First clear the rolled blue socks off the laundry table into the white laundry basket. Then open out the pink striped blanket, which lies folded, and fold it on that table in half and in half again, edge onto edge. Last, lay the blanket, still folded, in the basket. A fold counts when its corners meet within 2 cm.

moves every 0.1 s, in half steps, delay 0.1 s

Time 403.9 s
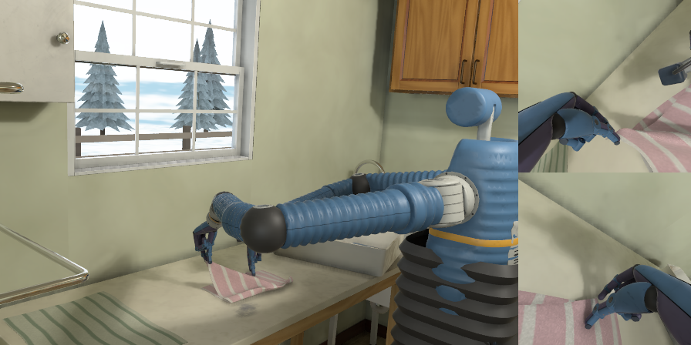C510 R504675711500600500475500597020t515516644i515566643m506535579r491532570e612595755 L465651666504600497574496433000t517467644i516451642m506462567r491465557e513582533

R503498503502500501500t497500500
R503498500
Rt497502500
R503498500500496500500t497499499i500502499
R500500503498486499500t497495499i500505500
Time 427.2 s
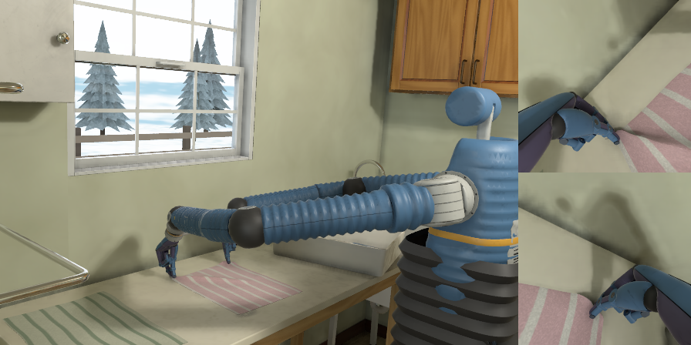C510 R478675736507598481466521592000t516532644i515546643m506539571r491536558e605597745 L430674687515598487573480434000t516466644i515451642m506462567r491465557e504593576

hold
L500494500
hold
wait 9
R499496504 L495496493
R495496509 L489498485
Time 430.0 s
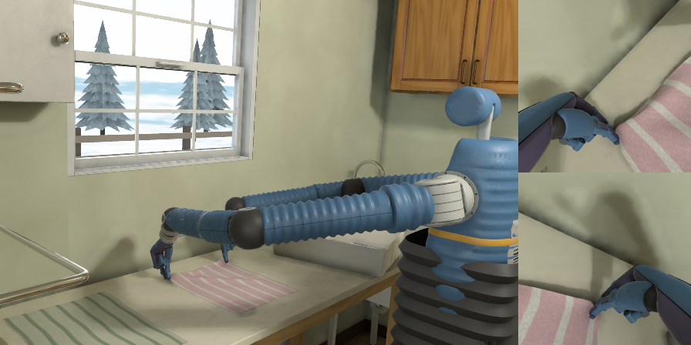C510 R476675738507598481466521592000t516531644i515546643m506538570r491536558e604597743 L426675684515598487573480434000t516466644i515451642m506462567r491465557e504594575

R503494503513500503500t500504500i501498497m500498500r500499502 L500492500509500511500t499499501i500502498m500501502r500501503
R503494503516500506500t499487501i499517500m500497504r500498506 L500490500512498513500t499515501i500485500m500502504r500503507
R503492500518500507500t499476500i498530500m500495507r500495509 L502490501512500513500t498527500i499475500m500502508r500502509
R503494503516500506500t499475499i499529500m500497506r500497509e493514483 L503490503511500512500t498527499i499474501m500501506r500501508
R502494504512500505500i501517499m501498505r500499507 L503492503509500511500i500485500m500500504r500501507
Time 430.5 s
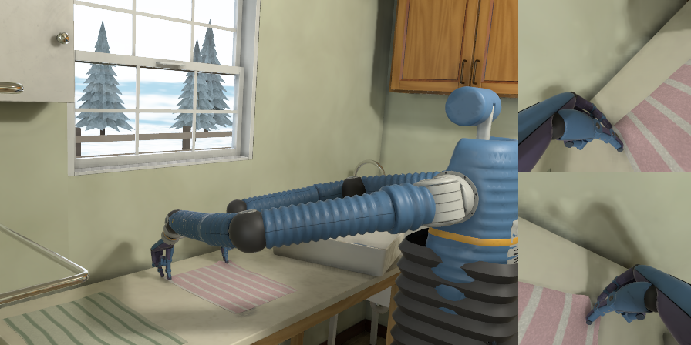C510 R475674739503600493466508594019t516516645i513567643m506533575r491532565e604596744 L425674685506600495574492433020t516484645i515433642m506465572r491467565e504594570

R502496504506500502500m501500503 L500494503t499506499m500500503
R500492506i501501500m501500503r500500502 L499494504
R500494506t498499500 L498492506m500500503
R502494507 L499492504m500500503
R502494504m500501502 L499492504
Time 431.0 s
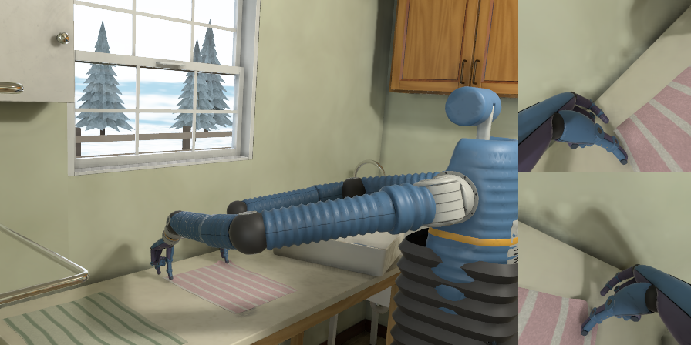C510 R475674741501600497465504594034t517506644i515577642m507533577r491531571e604597744 L424673686502600498574497433036t515494644i515423642m506465576r491468571e505595568

R502488504m500501502 L499490504m500500502
R502472504m500501502 L499472504m500500502e496494517
R502450507m500501502 L499450504e495484512
R505436504m500501502 L502434501m500501502e496480505
R511434499 L508434497e498480496
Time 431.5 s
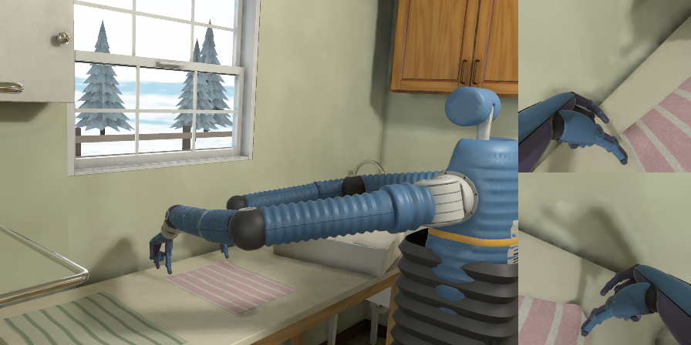C510 R474667742501600496465504594035t516506644i515577642m506534579r491531571e605594745 L422667687502600498574497433036t515495644i515423642m506465579r491468571e504592569

R520442489498494499500 L524438484498500499500
R529452475495488496500 L540448472495500493500
R546458456492480493500 L558456458494500492500
R561462442490474494500 L570460447492500491500
R569464433490472494500 L578464441492500491500
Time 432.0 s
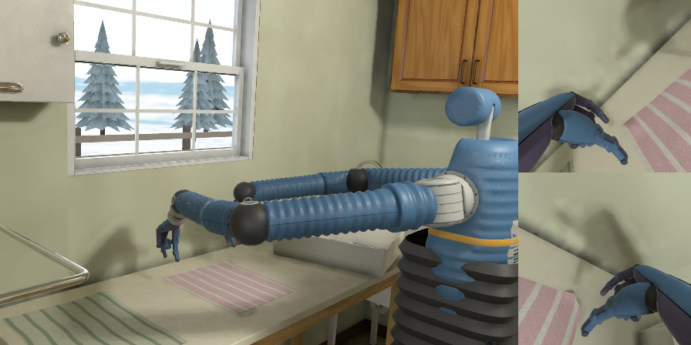C510 R482655735504600494456508589035t516506644i515577642m506534579r491531571e609588753 L432654679506600495574492433036t515495644i515423642m506465580r491468571e505586560

R570464431488472492500e528496535 L581464440492500491500e514480438
R570466428488472492500e523492528 L581466440491500489500e513478442
R570466431488472492500e520494525 L578466441491500489500
R566466436489474491500 L575468444492500491500
R558468442489476491500 L569470448492500491500
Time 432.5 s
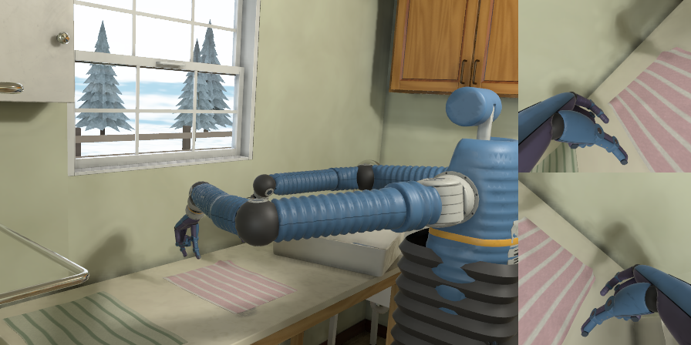C510 R500646717512598487436518574035t516506644i515577642m506534579r491531571e619586766 L452646663513598488573482434036t515495644i515423642m506465580r491468571e509581542

R545476454492480493500 L552476461494500492500
R532484469494488498500 L535484475
R517490486496494499500 L518492489497502497500
R507494495
L503496503498500499500
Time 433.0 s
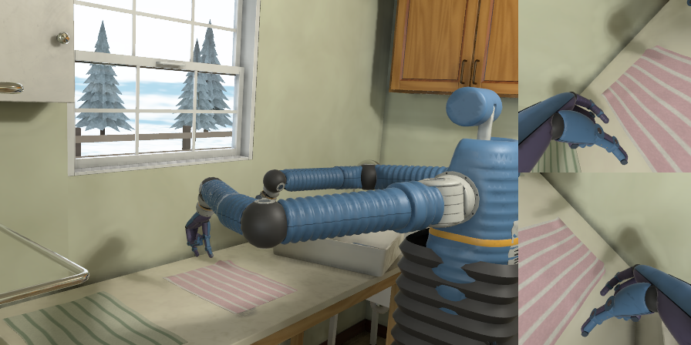C510 R509642708517597484428524565035t516506644i515577642m506534579r491531571e622586769 L462642656517597484572477435036t515495644i515423642m506465580r491468571e513579533

hold
hold
L504494498
hold
R504496501
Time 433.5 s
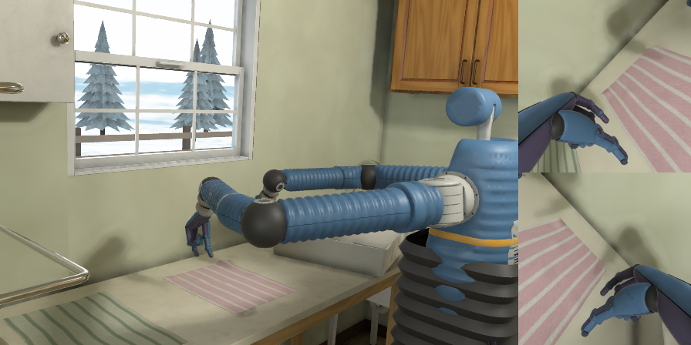C510 R509642708518597484428524565035t516506644i515577642m506534579r491531571e622586769 L462642656518597484572476435036t515495644i515423642m506465580r491468571e513579533

L504496501
R504496501
hold
L504494498
hold
R503508500502500501500 L503506500503500503500
R501528498506500505500e492510491 L500526503506500505500
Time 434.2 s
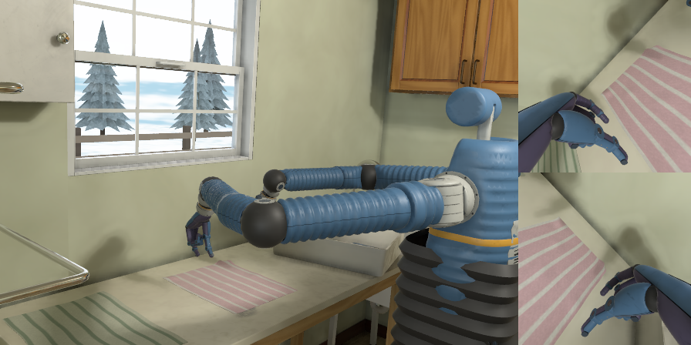C510 R509642708518597484428524565035t516506644i515577642m506534579r491531571e622586769 L462642656517597484572477435036t515495644i515423642m506465580r491468571e513579533

R500552497509502511500e497522492 L497552503509502511500
R498570496514502515500e498534490 L499572504514502515500
R500582497515502516500e493538486 L499580504515502516500
R501580496516502519500 L499580504517502517500
R500572497512502516500 L500572503514502515500
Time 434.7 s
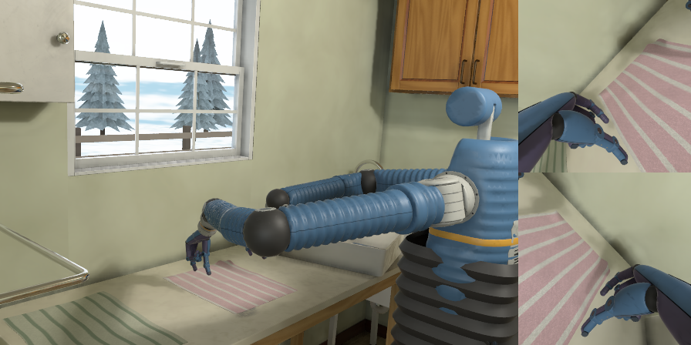C510 R507659708507600494427509568035t516506644i515577642m506534579r491531571e622592768 L460659657507600494573491432036t515495644i515423642m506465580r491468571e515583529

R501562498 L502562501e499518507
R503548500 L502550501
R504536501 L500534503
R503526500 L503526500
R503518500e494512489 L503518500
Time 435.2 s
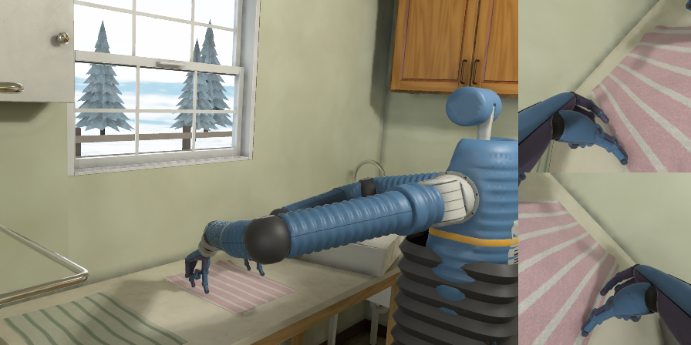C510 R507674708502600498427502568035t516506644i515577642m506534579r491531571e623600767 L460674658502600499573498431036t515495644i515423642m506465580r491468571e515587529

R503512500e491506489 L503510500
L503502500
L503500500
hold
R503502500
Rt499502500i500499501 Lt500498500i500501500
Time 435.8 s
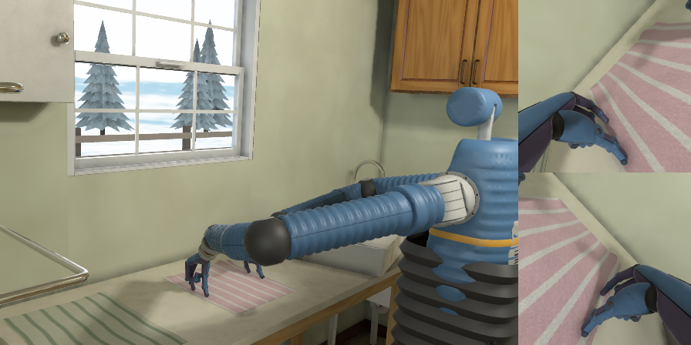C510 R507676708501600498427502568036t516505644i515576642m506534579r491531571e623601766 L460676658502600499573498431036t515495643i515423642m506465580r491468571e515589530

R500500503502500501500t499505500i500496500 L500498503500500503500t500495500i500504500
R498498506503500503500 L498496506503500505500
R498498506503500503500t499505500i500495500 L498496506t500495500i500504500
R498498506t499505500i500496500 L498496506t499495500i500504500
R498498506503500503500t499505500i500496500 L498498506503500503500t499495500i500504500
R498500506t499505500i500495500 L498498506t499495500i500504500
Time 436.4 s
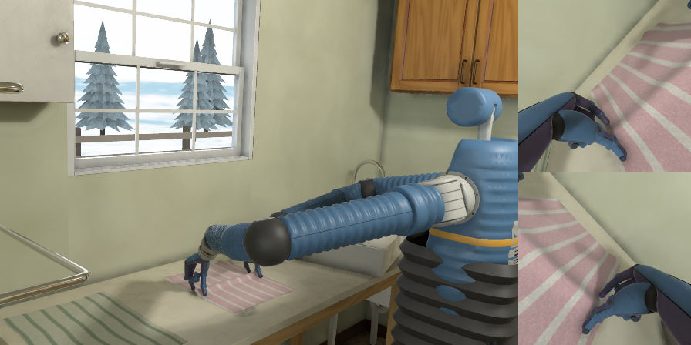C510 R506676709500600500427500568029t516509644i515571642m506535579r491531571e622601766 L458675659500600500573501431029t516490644i515429642m506465580r491468571e515589530

R499500504t499505500 L499498504t499495500i500504500
R499500504t499505500i500496500 L499498504t499495500i500504500
R498500506500500503500t499505500i500495500 L498498506t499495500i500504500
R496500505t499505500 L498498506t499495500i500504500
R498500506502502501500t499505500i500495500 L498498506t499495500i500504500
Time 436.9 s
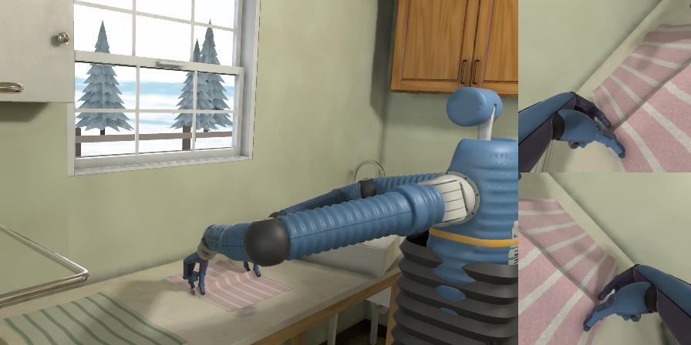C510 R504675710499600501427499568022t516513644i515564642m506536579r491531571e622601766 L457675660499600502573502432021t516486644i515435642m506464580r491468571e515589531

R498500506t499505500i500495500 L496498505502500501500t499495500i500504500
R496500507t499505500i500495500 L496498505t499495500i500504500
R496500507t499505500i500495500 L496498505t499495500i500504500
R496500507498500499500t499505500i500495500 L495500506497500500500t499495500i500504500
R495502506i500495500 L496500507497500497500t499495500i500504500
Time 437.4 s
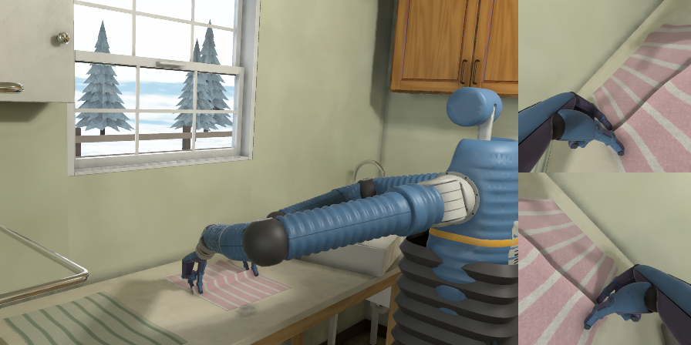C510 R503675712499600501427498569017t516515644i515557642m506536579r491531571e622601766 L456675662499600502573503431016t516483644i515440642m506464580r491468571e514590532

R495502506497500497500t499505500i500495500 L496500507497500497500t499495500i500505500
R498500506497500497500i500495500 L496498507497500497500t499495500
R499502504t499505500i500495500 L498498506497500497500t499495500i499505500
R500500503498500499500i500494500 Lt499495500i499505500
R502500501t499505500i500494500 Lt499495500i499505500
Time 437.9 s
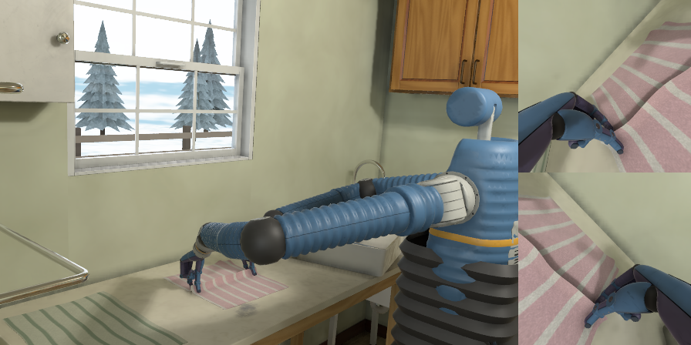C510 R501676713501600499427502569012t516517644i515550643m506536579r491531571e622601765 L454676663501600499573499431011t516481644i515446642m506464580r491468571e513590536

Ri500494500 Li500506500
Rt499505500i500495500 Lt499495500i500506500
Lt499495500i500506500
Lt499495500i500506500
Rt498505500 Lt499495500
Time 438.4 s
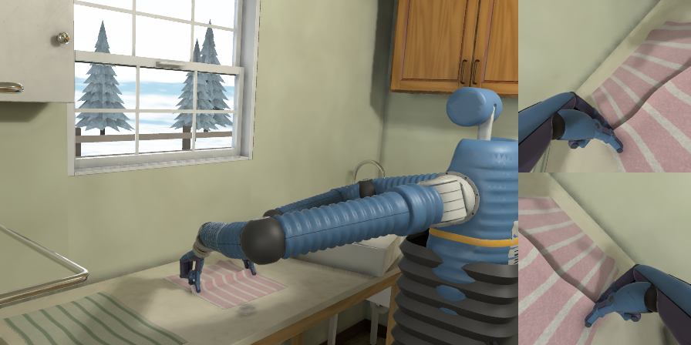C510 R501676713502600498427503569006t516518644i515542643m506536579r491531571e622601765 L454676663502600499573498431004t516479644i515455643m506464580r491468571e513590536

Lt499495500
hold
Rt499504500i501496498r500500499 Lt499495500
Rt499508501i501492496m500498498r500501497
R503498500t499512500i502489494m500500496r500500496 L503496500
R503494500r500500496 L503494500t499495500
R503494500m501500496r500501496e492494493 L503492500t499496500i501506497r500500499
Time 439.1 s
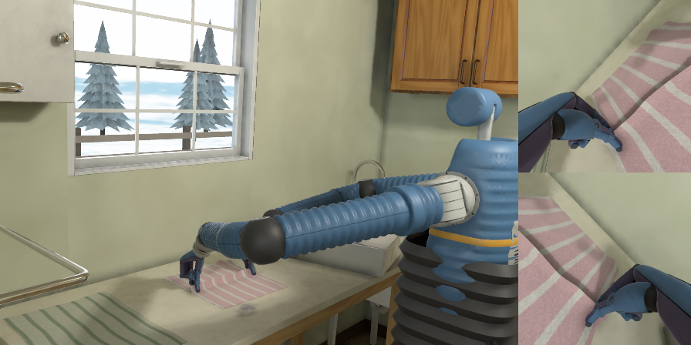C510 R501676713502600498428503569004t516519645i516539642m506536578r491532568e622601765 L454675663502600499573498431002t515477644i515456643m506464580r491468571e513590536

R503490500t500511500m501500496r500501496 L503488500t500492500i502510495m501501497r500500497
R507474495500498500500r500501496 L507472495t500489500i503513494m501500496r500500496
R512454492498498499500m500500496r500501497 L512454489498498499500r500500496
R515440489r500501497 L516440488497498497500i502512494m500500496r500499496e502478489
R517438486497500497500m500500496r500501497 L520438486497498497500t499489500m500500496r500499496e502476489
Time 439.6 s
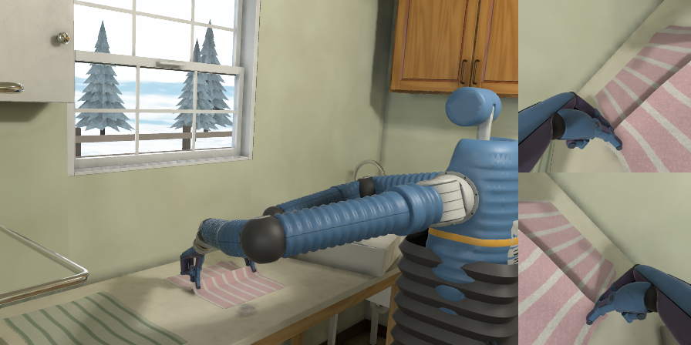C510 R502671712502600498427503568002t516522644i516539641m506537576r491533562e622598766 L455671662502600499573498432000t517475645i517458643m506464578r491468567e513588534

R520440483m500500496r500501497 L523440483497498497500r500499496
R525442480498500496500r500501498e496474502 L528444477m501500496r500499497
R532444472498500496500m500500496r500502498e494472500 L535444469497498497500r500499497
R540444466497498497500e497474503 L541442462497498497500m500500496r500499497
R544444461497498497500m501500496 L547442461497500495500m500500496r500499497
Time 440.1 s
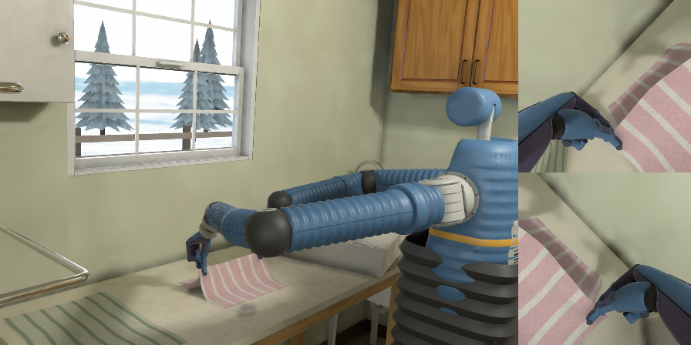C510 R508656707505600496427506568002t516522644i516539641m506538572r491535558e622591769 L461656657504600497574495433000t516475645i517458643m506464576r491467561e516582527

R547444458 L549446458r500499498
R547448458498500496500 L548448457497500497500m501500496r499498498
R545448460497500495500m500500497 L548446457495500496500
R545446460e496478499 L549446458m500500496
R547448458497498497500e494474498 L549448458497500495500m500500496
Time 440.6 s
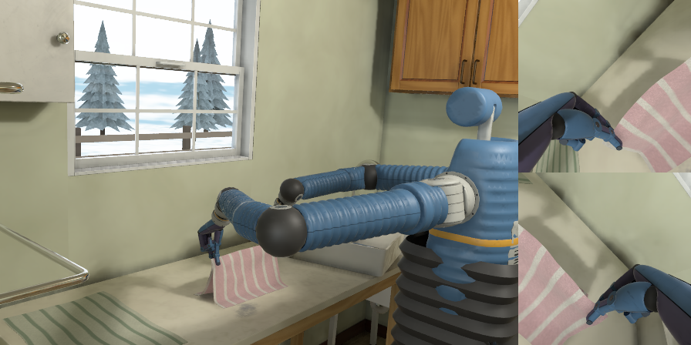C510 R519643696507600494427509567002t516522644i516539641m507538571r491536557e623586771 L473643645506600494574491434000t516475645i517458643m507464573r491464557e523578515

R548448457497498497500 L548448457
R548448460497500495500 L547446458497500497500m501500496
R540454466m500499497 L540456466497500497500
R529466475498498496500 L531466477
R517482486497498497500 L517480486497500497500m500500496
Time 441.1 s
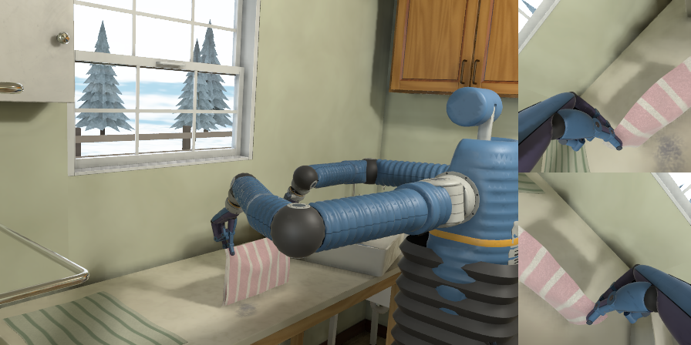C510 R530631686509599492427512567002t516522644i516539641m506539570r491536557e623580771 L484631635508599492574489434000t516475645i517458643m507463571r490464557e530574504

hold
L503496500
R503496500
Lm500500497
hold
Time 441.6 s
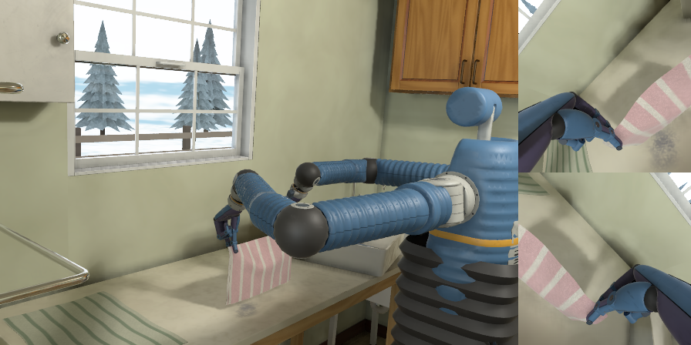C510 R532628684510599490426514566002t516522644i516539641m506538569r491536557e623580771 L487628633510599491574487434000t516475645i517458643m506463569r490464557e532573503

hold
hold
L503498503
hold
hold
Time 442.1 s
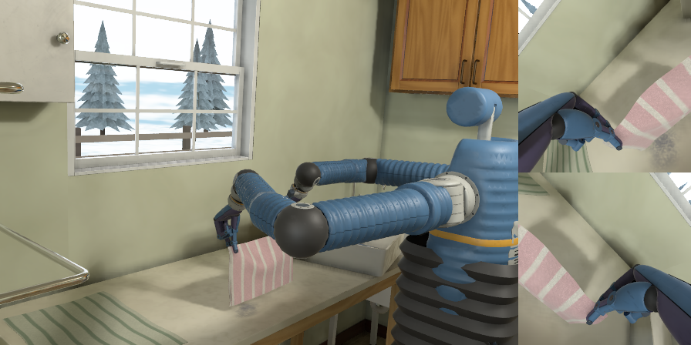C510 R532628684510599490426514566002t516522644i516539641m506538569r491536557e623579771 L487628633510599491574487434000t516475645i517458643m506463568r490464557e531573503

R503496500
hold
hold
hold
hold
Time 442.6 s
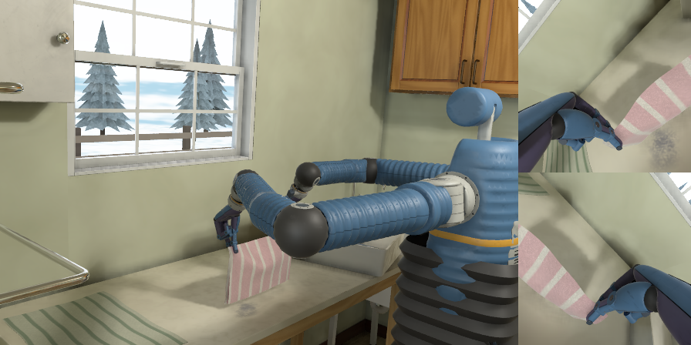C510 R532628684510599490426514566002t516522644i516539641m506538569r491536557e623579771 L487629633510599491574487434000t516475645i517458643m506463568r490464557e531573503

hold
hold
hold
hold
hold
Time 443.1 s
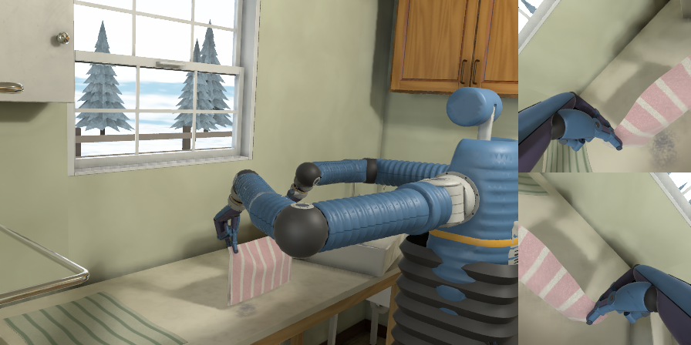C510 R532628684510599490426514566002t516522644i516539641m506538569r491536557e623579771 L487629633510599491574487434000t516475645i517458643m506463568r490464557e531573503

hold
hold
hold
hold
hold
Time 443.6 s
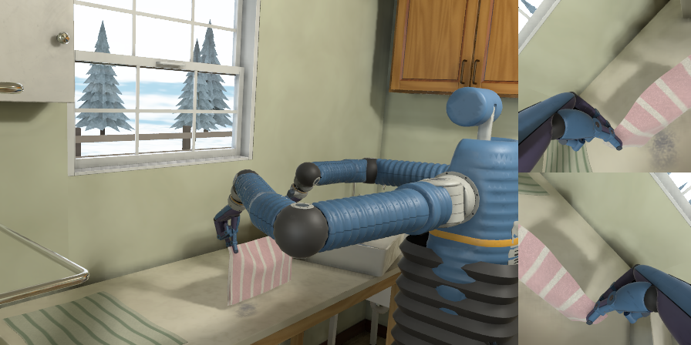C510 R532628684510599490426514566002t516522644i516539641m506538569r491536557e623579771 L487629633510599491574487434000t516475645i517458643m506463568r490464557e531573503

hold
hold
hold
hold
R491514513498500499500 L490512512498500499500
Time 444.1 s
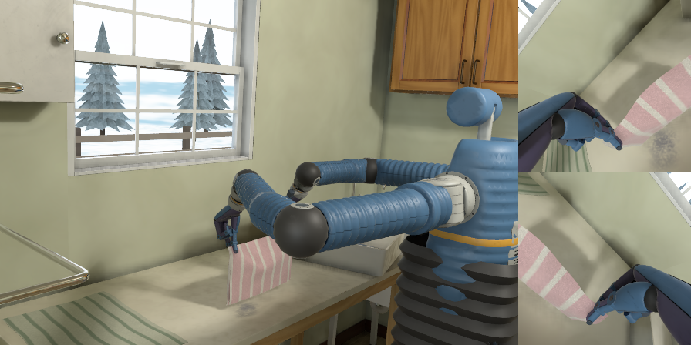C510 R532628684510599490426514566002t516522644i516539641m506538569r491536557e623579771 L487629633510599491574487434000t516475645i517458643m506463568r490464557e531573503

R478530526497500495500 L476530524497500495500
R467540535494500492500 L467540535494500492500
R463540537492500493500e497522495 L463540537491500492500
R460540540491500492500 L460538540491500492500e459510560
R459540541489500491500 L459536541491500489500
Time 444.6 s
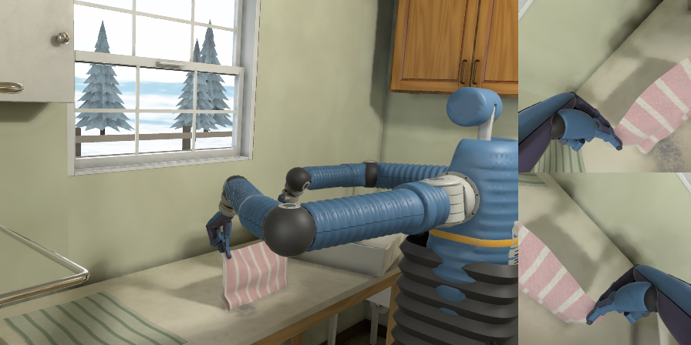C510 R526636690515598487427520565002t516522644i516539641m506538569r491536557e623584771 L480637639515598487573480435000t516475645i517458643m506463568r490464557e525576512

R457538540488500490500 L458536543491500489500
R457542540489500488500 L458542543489500491500
R457544540491500489500 L456544541489502491500
R459544541489500491500 L459544541489502488500
R460546540489502491500 L460546540489500488500
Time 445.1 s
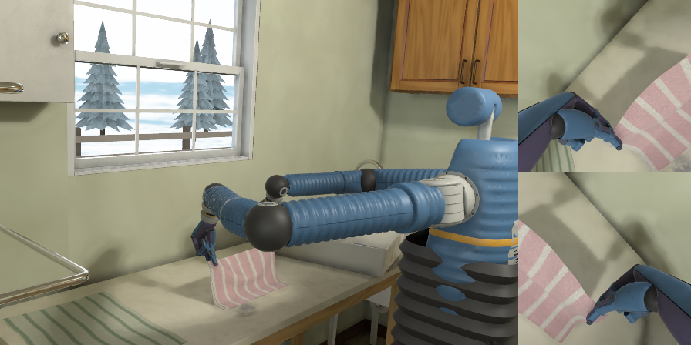C510 R514648700526594477430535562002t516522644i516539641m506538569r491536557e621591767 L468648649525594478570466437000t516475645i517458643m506463568r490464557e514580530

R462548538489502488500e476526466 L462546538489500491500e471518583
R463546537491500489500e472522462 L463546537489500491500
R463546537489500491500e472524460 L463544537489500491500
R466548534489500491500 L464546535489500491500
R467544535492500491500 L466542534489500491500
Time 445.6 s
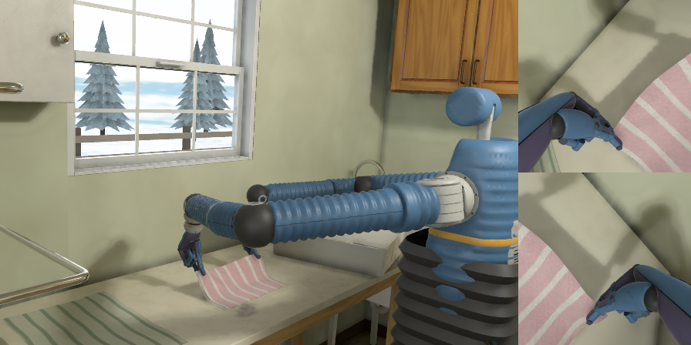C510 R504661709536588468435548558002t516522644i516539641m506538569r491536557e617598760 L458661659536588469565453441000t516475645i517458643m506463568r490464557e507585551

R472536529494500492500 L472536529492500493500
R476526524495500496500 L476526524495500496500
R479518521498500499500 L480518520497500497500
R480516520498500499500 L482516521
R480516520 L482516521498500499500
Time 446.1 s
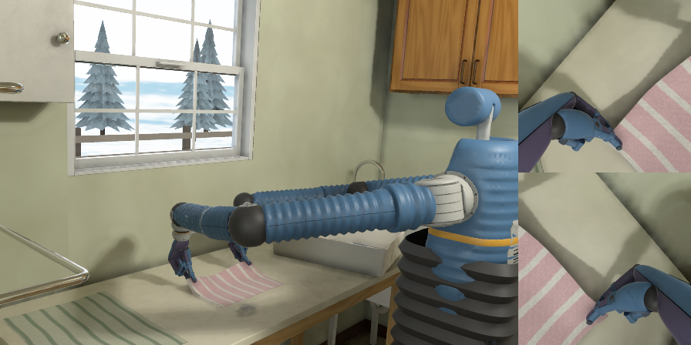C510 R496671717542583463438556555002t516522644i516539641m506538569r491536557e611602751 L450671666542583463562444444000t516475645i517458643m506463568r490464557e504590567

R483516520498500499500 L481514518
R491508511 L488506514497500500500
hold
hold
hold
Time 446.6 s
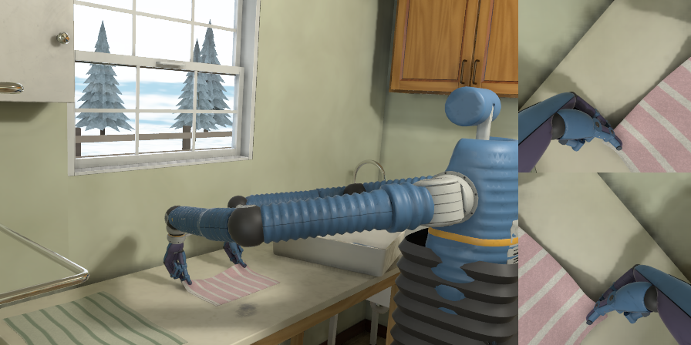C510 R492674720543582462439558554002t516522644i516539641m506538569r491536557e607603746 L446674670543582462561443445000t516475645i517458643m506463568r490464557e503592575

hold
hold
hold
hold
hold
R504496501
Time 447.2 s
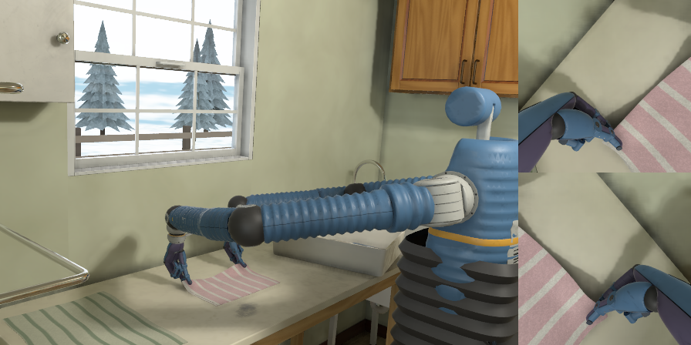C510 R492674720543582462439557555002t516522644i516539641m506538569r491536557e607603746 L446674670543582462561443445000t516475645i517458643m506463568r490464557e503592575

hold
R504494498t499509501i501494497m500499499r500499501 L504494498t499491500i501508495m501501499r501501501
R507490495t499503501i500507500m500497503r500498506 L508490497t499498500i499496498m501500502r501502505
R511490494t499497500i499522501m500496509r500495509 L510488495t498505500i498480500m500502508r501505509
R511490494t499494499i499522501m500498507r500496509 L510490495t499508500i499478500m500502511r500502508
R508492497i499521501r500498508 L508492494t498509500i499480501r500501507
R508492497i500509500 L508492494t499505500i500492500r500500505
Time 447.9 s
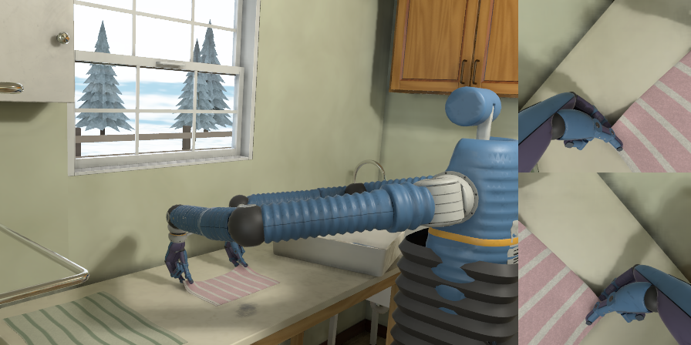C510 R493673719543582462439557555012t516519645i515557642m506535574r491531566e608603747 L447673669542582462561443445011t516479645i515442642m506465573r491468565e503591573

R508492497m500500503 L507492495m500501504e500498503
R508492497 L507492495t498500500m500500503e500496503
R500492503 L500490503
R488490514 L488488514
R479486521m501500503 L479486524
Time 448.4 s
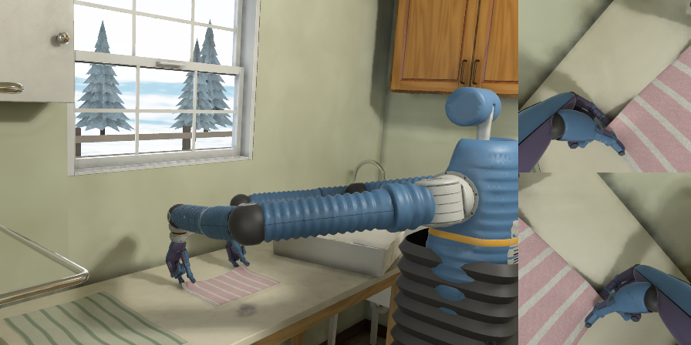C510 R494672719543582462439557555019t516517644i515566642m506536576r491531570e609603748 L448672668542582462561443445019t516483645i515434642m506465578r491468570e503590572

R476482524 L476484524502500501500
R481466518503500505500e478474476 L482466521505500504500
R490442512508500509500 L488440511508500509500
R506418500514500515500 L507418498512500513500
R527410481516500519500 L525410480516500519500
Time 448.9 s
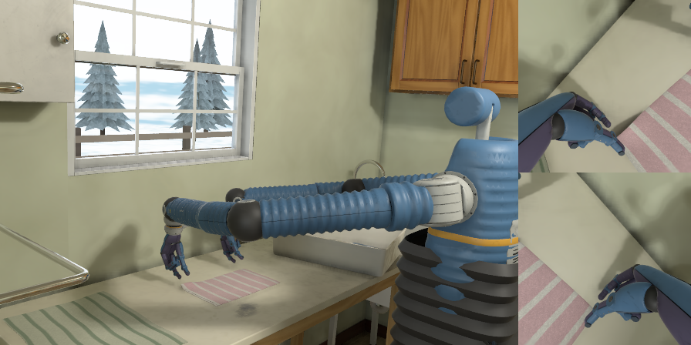C510 R487666724541584464437554556019t517517644i515566642m507536577r491531571e606597746 L442666673540584464563446444019t516483645i515434642m506465578r491468570e503588576

R547416461519500521500e537464564 L547416461519500521500e516470392
R565434443520500523500e540468561 L565432443520500523500e523474372
R575448435520500523500e538476551 L575450432521500521500e533484367
R576456434517500520500e531480540 L575456432520500520500e542488375
R565462443515500516500 L565462443517500517500
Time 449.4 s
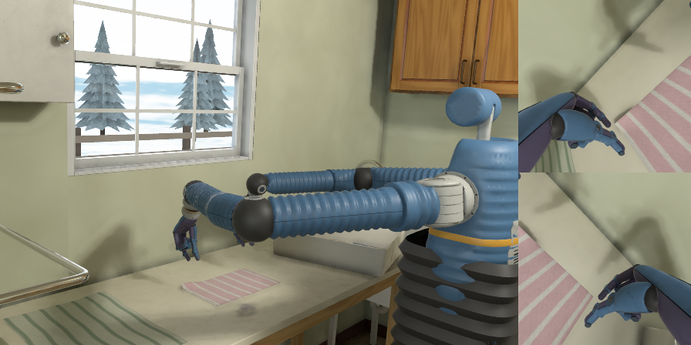C510 R499648714523595480429530563019t517517644i515566642m507536577r491531571e618588764 L453648663522595479571470436019t516483645i515434642m506465578r491468570e508581546

R549472458511500512500 L551472457512500510500
R531482474505500507500 L532482475508500507500
R515492492502500501500
hold
hold
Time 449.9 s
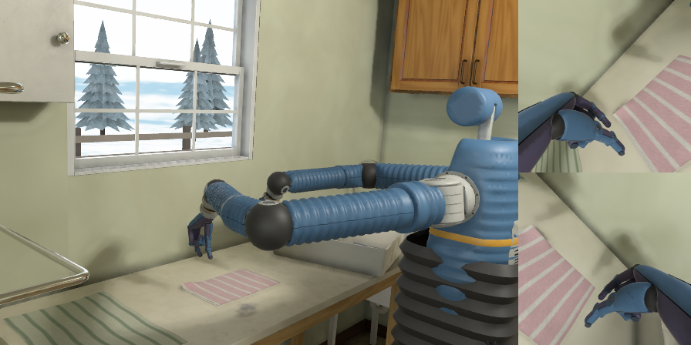C510 R510642705513599488427517566019t517517644i515566642m507536577r491531571e622584769 L463642654512599489573484434019t516483645i515434642m506465578r491468570e515578528

L506496500
R504494498
hold
L503496500
R503496500
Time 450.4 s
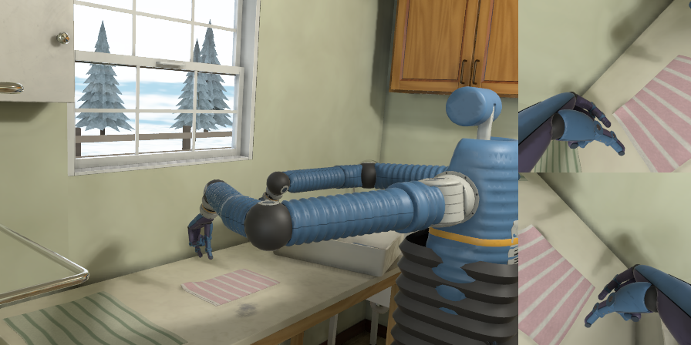C510 R509642705513598488427518566019t517517644i515566642m507536577r491531571e622584769 L464642654512599489573483434019t516483645i515434642m506465578r491468570e515578527

hold
hold
R503496500
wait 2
Lt499505500i500494501m500500506r500501501
Lt498518500i502479503m499493529r499501516
Lt499529499i505465502m499468554r498486546
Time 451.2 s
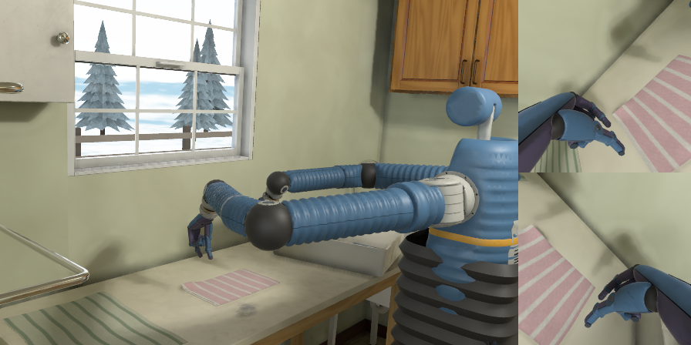C510 R509642705513598488427518566019t517517644i515566642m507536577r491531571e622584769 L463642654512599489573483434020t516484645i515433642m506465578r491468570e515578527

Lt499537494i506463498m499441556r497449563
Lt501524495i506476497m501430534r499422548
Lt500517494r500443521
Lr501474502
Lr500488499
